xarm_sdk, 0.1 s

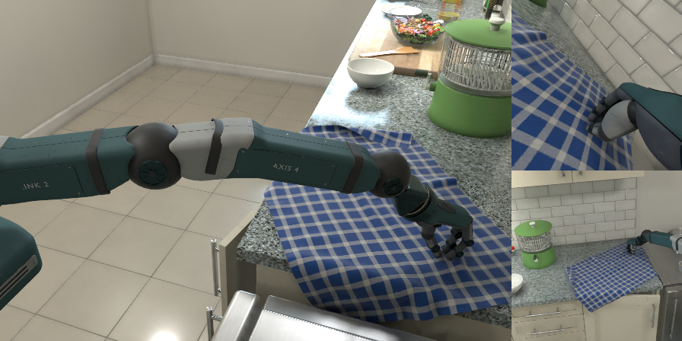R 414 -756 926, 6 -14 -99, 40 -90 15, 2, tips 15 38 124, 21 56 125, 4 55 125. Camera -310 -640 1523, 79 27 -55, 33 -94 1
arm.set_servo_cartesian([414.2, -755.8, 926.1, 171.3, -0.1, 24.0])
arm.set_gripper_position(21)
arm.move_thumb(15.3, 38.0, 123.6)
arm.move_index(21.0, 55.7, 125.5)
arm.move_middle(4.4, 55.2, 125.0)

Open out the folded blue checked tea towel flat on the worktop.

arm.set_servo_cartesian([413.4, -771.4, 924.2, 166.8, -0.2, 23.5])
arm.set_gripper_position(25)
arm.move_thumb(15.1, 37.7, 123.7)
arm.move_index(21.0, 55.6, 125.5)
